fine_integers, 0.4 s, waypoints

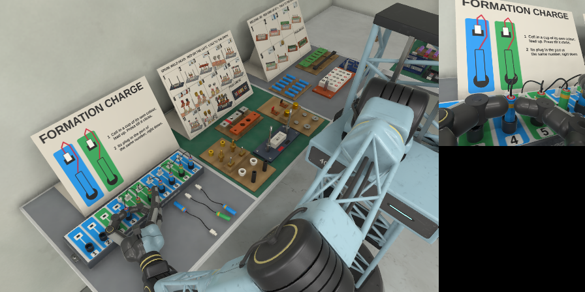R 593 -419 79, -21 -98 0, -98 21 0, 6, tips 0 -16 158, 30 96 176, 0 13 161, -30 95 176. Base. Camera 779 184 915, -48 -52 -70, -74 67 1
59350,-41917,7883,10511,-13003,10510,561,0,-1637,15817,3034,9568,17631,0,1255,16068,-3034,9522,17563,0,0,0

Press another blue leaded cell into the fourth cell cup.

59358,-41910,7961,10514,-12999,10505,0,0,-338,14973,3034,9556,17639,0,-818,14745,-3034,9533,17554,17,-1,0
